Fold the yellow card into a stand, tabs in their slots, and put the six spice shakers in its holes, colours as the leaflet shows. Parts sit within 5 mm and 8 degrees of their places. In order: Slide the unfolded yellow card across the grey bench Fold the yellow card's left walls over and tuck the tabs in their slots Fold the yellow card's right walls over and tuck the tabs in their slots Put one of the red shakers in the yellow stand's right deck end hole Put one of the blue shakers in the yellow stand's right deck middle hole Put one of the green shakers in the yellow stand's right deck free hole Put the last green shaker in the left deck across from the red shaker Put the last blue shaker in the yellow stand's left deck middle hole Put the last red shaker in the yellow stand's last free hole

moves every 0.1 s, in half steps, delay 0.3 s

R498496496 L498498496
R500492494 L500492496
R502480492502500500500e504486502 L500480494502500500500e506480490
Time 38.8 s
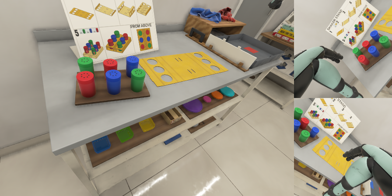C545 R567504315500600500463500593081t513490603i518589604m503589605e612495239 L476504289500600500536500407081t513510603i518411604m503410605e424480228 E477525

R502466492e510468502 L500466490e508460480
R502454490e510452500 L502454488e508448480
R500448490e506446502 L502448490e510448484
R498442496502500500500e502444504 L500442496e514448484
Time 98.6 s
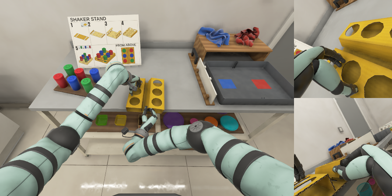C549 R501631348483509598592467519000t522538603i516545605m504532600e541591293 L485625373500600500455500411055t512494604i518425605m504427605e437597291 E500542

R502498498500498510500t497498500i500504500m500504501
R504496494499498512500t492492501i500509500m500512503
R505496488501500516500t490490502i501510501m500514505
R503498470501500528500t489489502i501510501m500513504
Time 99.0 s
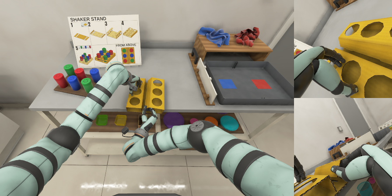C549 R501630347483508598593470519000t525535602i516546605m504535599e542591293 L485625373500600500455500411055t512493604i518425605m504426605e438597291 E500542

R504496456500500542500t487492501i502508501m499508503e541548476
R508486458501500560500t490497500i502501500e551556468
R513478473505500574500t497502500i501497500e551546470
R517474487506500582500t502504500i500495500m500501500
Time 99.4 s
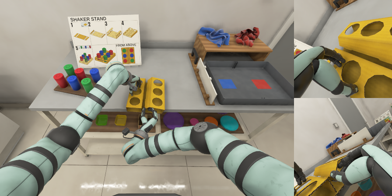C549 R501630343481505598597486519015t516524604i517555605m504549604e548597291 L485625373500600500455500411055t512493604i518425605m504426605e438597291 E500542

R518472495504502584500t503504500
R518472501504502582500
R516472501504500582500
R514472501504500582500
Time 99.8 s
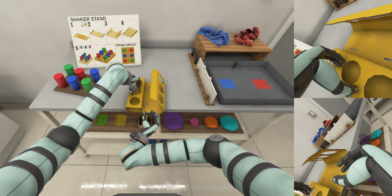C549 R503625337483490598590540520015t511525605i518553606m503552605e558603287 L485625373500600500455500411055t512493604i518425605m504426605e437597291 E500542

R512472499504500580500
R512472499502500580500e544488506
R512472501502500578500e546486506
R512476501503500566500e540490502
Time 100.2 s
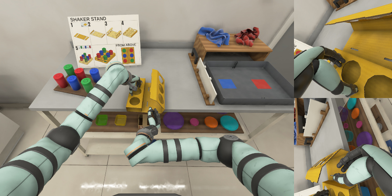C549 R507618337494477597549584523013t512526604i518552605m503552605e568602287 L485625373500600500455500411055t512493604i518425605m504426605e437597291 E500542

R510482500502500554500e534494500
R506486500500500538500e524494499
R504490500501500524500
R502494500
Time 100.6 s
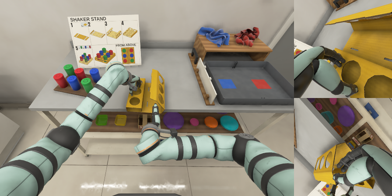C549 R510613337508474596499596526013t512526604i518552605m503552605e577600287 L485625373500600500455500410055t512494604i518425605m504426605e437597291 E500542

R502498500502500502500
R500498500
hold
hold
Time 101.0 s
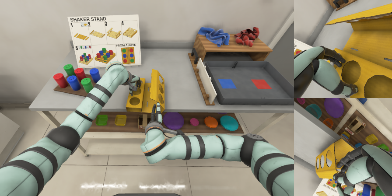C549 R511611337512474596483595527013t512526604i518552605m503552605e579600286 L485625373500600500455500410055t512494604i518425605m504426605e437597291 E500542

hold
R498500500
R498502502
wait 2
R500498500
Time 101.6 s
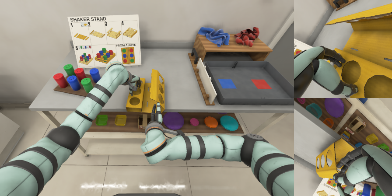C549 R511612337512474596483595528013t512526604i518552605m503552605e579600286 L485625373500600500455500410055t512494604i518425605m504426605e437597291 E500542

hold
R494498504t500498500i500503500m500503500
R482500509
R477500521
R478498535
R486498539
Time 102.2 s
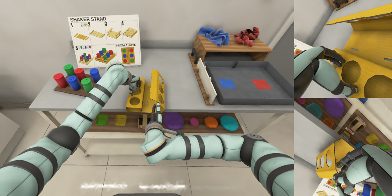C549 R510612337512474596483595528015t512526604i518553605m503553605e577600287 L485625373500600500455500410055t512494604i518425605m504427605e437597291 E500542

R496498534
R501498522498498502500
hold
hold
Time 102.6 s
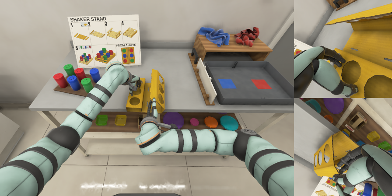C549 R507612345512474596484595528018t512525604i518555605m503555605e574596291 L485625373500600500455500410055t512494604i518425605m504427605e438597291 E500542

hold
Rt501505500i500494500m500496500
hold
Rt500505500i500494500m500496500
Rt500505500i500494500m500495500
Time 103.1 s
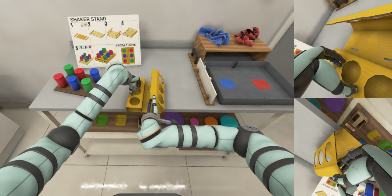C549 R507612346512475596483595527017t512525604i518555606m503555605e575595291 L485625373500600500455500410055t512494604i518425605m504427605e437597291 E500542

Rt500504500i500494500
Rt500504500i500493499m500495500
Rt500499500i500498499m500495500
Rm500495500
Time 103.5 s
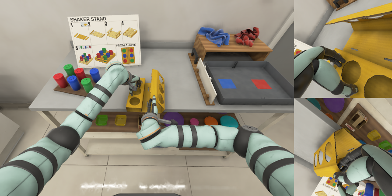C549 R507612346512475596483595527005t513531605i518547606m503549605e575595291 L485625373500600500455500410055t512494604i518425605m504427605e437597291 E500542

R500500502500500492500t501509497i499493498m500499499
R500504502501500480500t503526489i498482493m500495496
R502508502499500468500t505538478i497474486m501491494
R504508502498500456500t506539474i497471482m501490494
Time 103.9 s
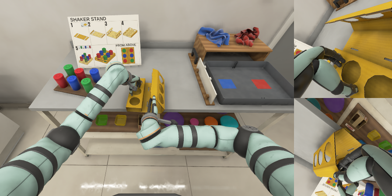C549 R507612346512475596483595527002t513530605i518546606m503543605e574595291 L485625373500600500455500410055t512494604i518425605m504427605e437597291 E500542

R504508502498500450500t506539474m500490494
R504510504498500448500e480494509
R506510502498500448500e480494507
R506508502500500448500t505539473e482500503
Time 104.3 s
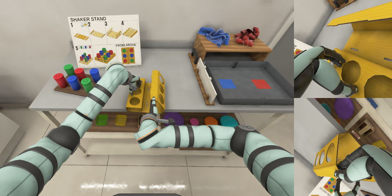C549 R508614347504474596509596525000t513533604i518543606m504542603e571595292 L485625373500600500455500410055t512494604i518425605m504426605e438597292 E500542

R506508502500500448500e482500501
R508510502498502448500e484502499
R508510502498502448500e484502499
R508512502500500448500
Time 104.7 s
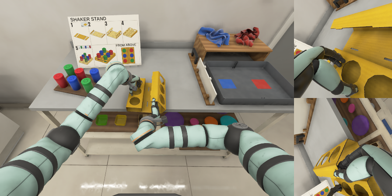C549 R508616347494477597546586523000t515533604i518543605m505542603e567595293 L485625373500600500455500410055t512493604i518425605m504426605e438597292 E500542

R506512502500500448500
R506510504498500448500
R500510504498500448500
R488514503498500448500
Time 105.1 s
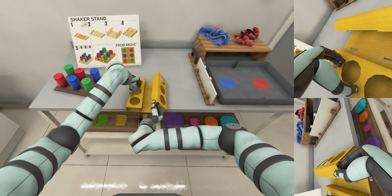C549 R510619347487483598576562521000t515533604i518543605m505541603e564596293 L485625373500600500455500410055t512493604i518425605m504426605e438597292 E500542

R480516503498498448500
R476514503498498448500t502539474
R474516503498498448500
R476522503498498446500
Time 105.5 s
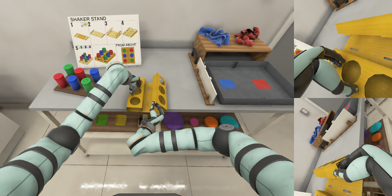C549 R508622347482493598594528519000t516534604i517543605m506541603e558596292 L485625373500600500456500410055t513493604i518425605m504426605e437597292 E500542

R480522501498500450500
R486520501498500458500
R490516502498498466500
R492512502497498474500
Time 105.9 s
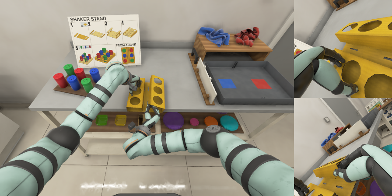C549 R503627347481502598598490519000t516534604i517543606m505541603e549597291 L485625373500600500456500410055t513493604i518425605m504426605e437597292 E500542

R494508502497498484500e484490503
hold
Rt500539474m499492495
hold
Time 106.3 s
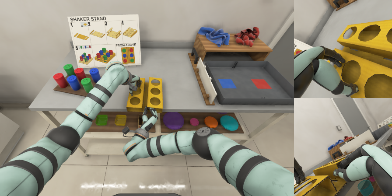C549 R501631348483508598593469519000t516534604i517543606m505541603e545596290 L485625373500600500456500410055t513493604i518425605m503426605e437597291 E500542

hold
R500502502m501496498
R500506502
R500506502
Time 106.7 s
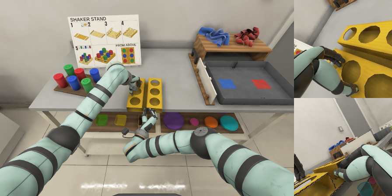C549 R501631348482508598593468519000t516534604i517543606m503539602e544596291 L485625373500600500456500410055t513493604i518425605m503426605e437597291 E500542

R500504502
hold
hold
Rt499539474
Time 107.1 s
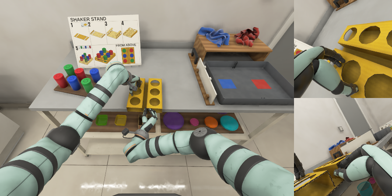C549 R501632348482508598592467519000t516534604i517543606m503540602e544596290 L485625374500600500456500410055t513493604i518425605m503426605e438597292 E500542

hold
R502502502500500502500t500531483i498478488m501496498
R502502502499498518500t498511496i499492497m500499500 Lt500504500m500498500
R500502500498496536500t500499500i500501500m500501500 Lt500505500i500499500
R500502500500496534500i500501500m500501500 Li500498500m500497501
R502502502501498524500t500499500i500502500m500501500 Lt500506501
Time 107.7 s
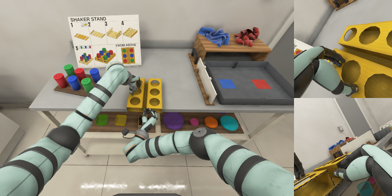C549 R501633348482508598593469519000t515533604i518543606m503540602e544596290 L485625374500600500456500410055t513493604i518425605m503426605e438597292 E500542

R502502502499498518500t500499500i500502500m500502500 Lt499507501m500496501
R500502502499500512500t500496499i500507499m499506500 Lt499508500i500498500
R500502500500500508500t499495499m500510502 Lt499509500m500495501
R500502498500500506500t498496499i500505500m500512503 Lt499511499m500495501
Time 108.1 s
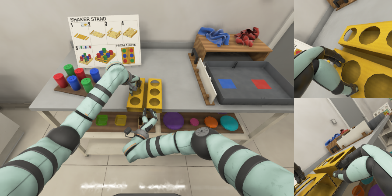C549 R501633348479502598597489521001t515530605i517545606m503542603e546596291 L485625373500600500456500410056t513493604i518424605m503426605e438596292 E500542

R503502488500500506500t498499500m500512504 Lt499512499i500501500m500494501
R503498474500500510500m501510503 Lt499513499
R506492452499498526500m501507502 L496514496t499513498m500493501
R511482440500496544500 L496512496t499513498
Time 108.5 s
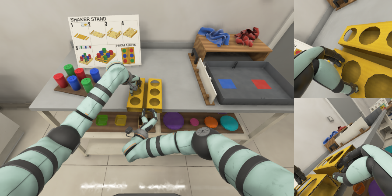C549 R501633347479501598598494521012t514526604i517552605m503550604e546597290 L485625373500600499456499410057t513493605i518422605m503425605e438596292 E500542

R520470463503494566500m500497500 L498508506t500505499m500496501
R528466493506490584500m499494499e561488519 L497508520t501491501i500505500m500501500
R532464505508490590500e565474527 L496508536t501480502i499510500m499504500
R534462508508490590500 L496508546t501474500i499513500m499505500
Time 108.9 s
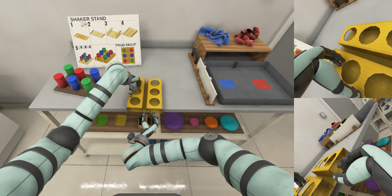C549 R502630337477495597595518524016t513527604i517552606m504558606e556602287 L485625373500600501455501410070t512506604i518423605m504424605e438596291 E500542

R532462507510492591500 L496510540t500481500i499505500m500503500
R530462507512494589500m500499500 L497506528t499500500i500490500m500495501
R532464509514496589500 L497496514i500487500
R536464512514498589500e556482499 L500480504t498505499i500488499m500495500
